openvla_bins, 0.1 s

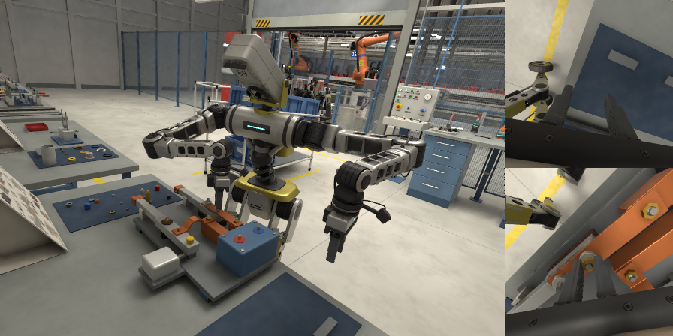R -123 132 1002, -10 93 34, 27 36 -89, 16. L 211 215 710, -10 93 34, -58 23 -79, 45. Base. Camera 588, 10 -93 -34

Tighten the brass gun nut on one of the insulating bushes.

128 128 128 128 128 128 30 128 128 128 128 128 128 105 128 128 128
